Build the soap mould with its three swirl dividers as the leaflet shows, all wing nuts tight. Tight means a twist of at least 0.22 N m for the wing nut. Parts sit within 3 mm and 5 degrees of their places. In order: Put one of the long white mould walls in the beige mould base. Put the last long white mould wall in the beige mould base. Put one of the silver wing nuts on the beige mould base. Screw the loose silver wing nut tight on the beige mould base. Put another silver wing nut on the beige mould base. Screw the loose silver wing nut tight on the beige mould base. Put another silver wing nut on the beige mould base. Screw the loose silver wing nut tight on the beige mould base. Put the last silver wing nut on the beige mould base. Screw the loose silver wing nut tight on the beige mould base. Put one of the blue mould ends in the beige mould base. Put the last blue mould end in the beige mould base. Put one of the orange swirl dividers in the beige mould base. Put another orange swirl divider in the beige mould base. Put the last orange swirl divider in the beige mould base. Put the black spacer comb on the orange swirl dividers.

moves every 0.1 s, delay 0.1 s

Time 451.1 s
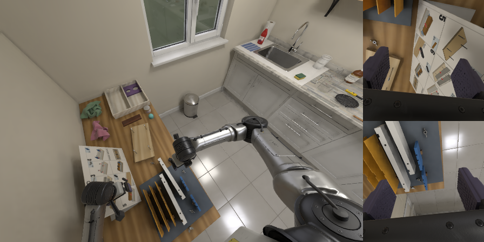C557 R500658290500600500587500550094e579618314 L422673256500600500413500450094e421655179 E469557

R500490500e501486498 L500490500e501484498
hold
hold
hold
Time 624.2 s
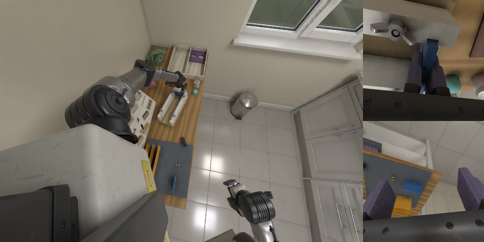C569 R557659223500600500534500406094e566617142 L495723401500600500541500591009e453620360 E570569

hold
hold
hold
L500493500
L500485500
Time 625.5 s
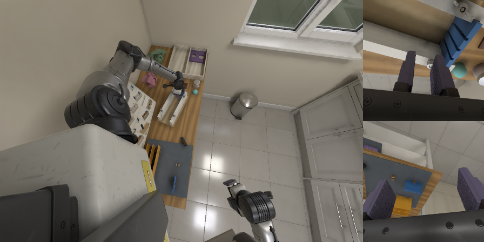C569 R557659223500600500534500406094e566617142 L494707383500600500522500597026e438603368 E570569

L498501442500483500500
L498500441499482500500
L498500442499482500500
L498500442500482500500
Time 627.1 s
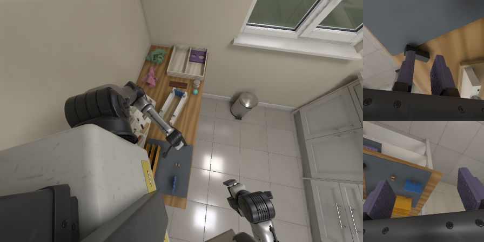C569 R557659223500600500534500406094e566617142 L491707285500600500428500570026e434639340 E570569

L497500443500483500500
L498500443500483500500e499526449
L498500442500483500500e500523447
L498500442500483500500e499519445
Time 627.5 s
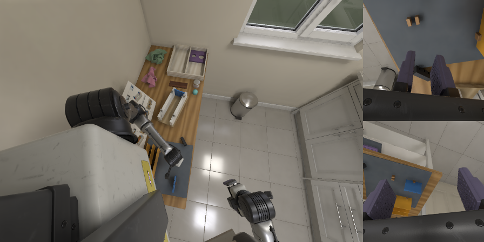C569 R557659223500600500534500406094e566617142 L490707260500600500413500550026e434652319 E570569

L497500443500483500500e498515444
L497501445500484500500e498511446
L498508454500486500500e499507455
L499515466500490500500
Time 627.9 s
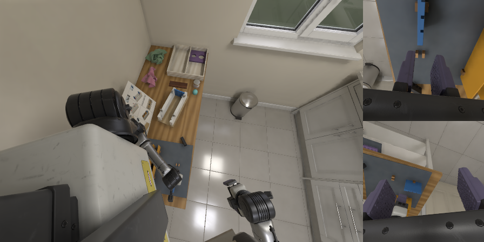C569 R557659223500600500534500406094e566617142 L489707239500600500404500529026e433659296 E570569

L499517481500494500500
L500515492
L500509499
L500503500
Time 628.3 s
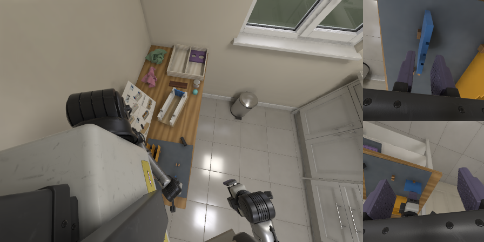C569 R557659223500600500534500406094e566617142 L488714226500600501401500516026e433660286 E570569

hold
hold
L500505501
L499511501
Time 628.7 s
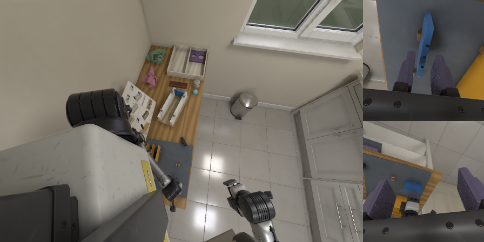C569 R557659223500600500534500406094e566617142 L488715226500600500401500516026e433660286 E570569

L499519501
L500523500
L500520500
L500514500e504501502
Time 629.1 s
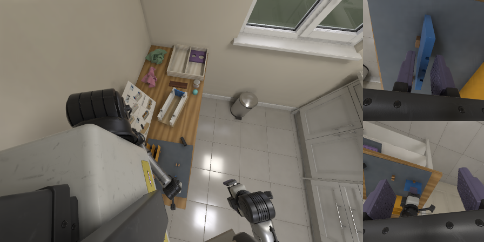C569 R557659223500600500534500406094e566617142 L488722227500600501401500516026e434660285 E570569

L500507501
L501502501
hold
L500500500500500500474
L500500500
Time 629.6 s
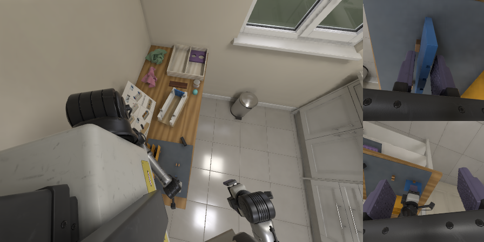C569 R557659223500600500534500406094e566617142 L488726227500600500401500516026e435660286 E570569

hold
hold
hold
hold
hold
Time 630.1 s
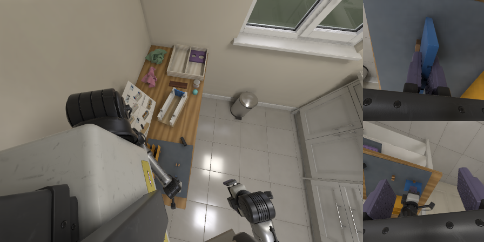C569 R557659223500600500534500406094e566617142 L488726227500600500401500516010e435660286 E570569

hold
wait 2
L500493500
L500485500
L500472500
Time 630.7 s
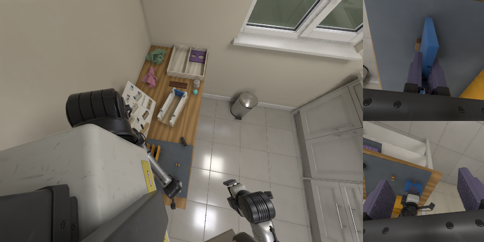C569 R557659223500600500534500406094e566617142 L488725227500600500401500516009e435660286 E570569

L500462501
L499456504500502500500e496498507
L498455510500505500500e499498513
L497460524500511500500e500497526
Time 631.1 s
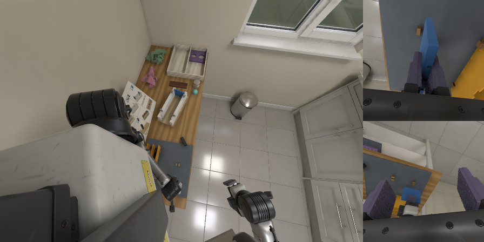C569 R557659223500600500534500406094e566617142 L488708228500600500402500518009e432660287 E570569

L494468537500516500500e500495540
L493481548500521500500e501491553
L492492554500525500500e501485561
L491498558501526500500e500478565
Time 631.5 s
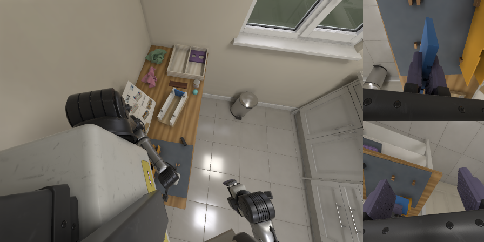C569 R557659223500600500534500406094e566617142 L486696241501600500408501538009e432657303 E570569

L491500558500526500500e500471565
L491500558500526501500e499466564
L491500558500526500500e499461560
L490500558500526500500e498456556
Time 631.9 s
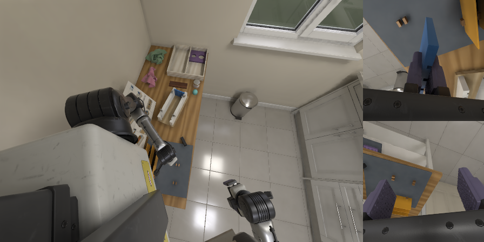C569 R557659223500600500534500406094e566617142 L482696266500600500429500570009e432646330 E570569

L490500558500526500500e497452551
L491500558500526500500e497450546
L491500557500526500500
L491500558500526500500
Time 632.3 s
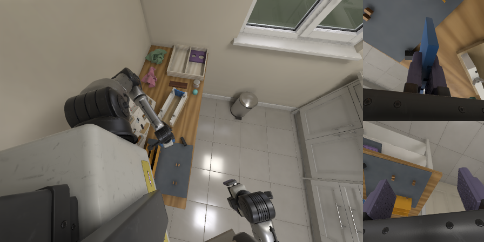C569 R557659223500600500534500406094e566617142 L477696293500600500465500594009e431626353 E570569

L491500558500526500500
L491500558501526500500
L491499557501526500500
L491499557500526500500
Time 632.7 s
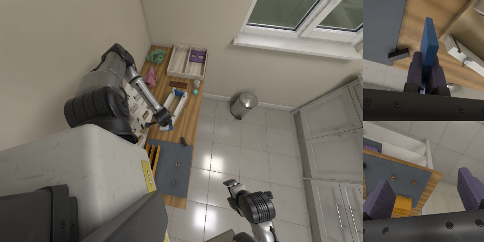C569 R557659223500600500534500406094e566617142 L474696315500600500498500600009e428604365 E570569

L491501556500525500500
L492508547500521500500
L494515535500516500500
L497518520501510500500
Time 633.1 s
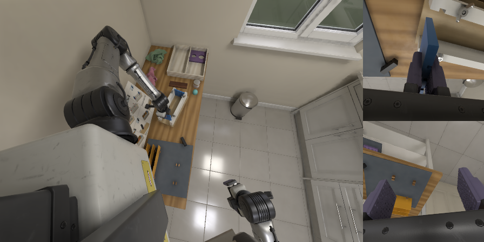C569 R557659223500600500534500406094e566617142 L470698339500600499535500594009e426590369 E570569

L499515508
L500509501
hold
hold
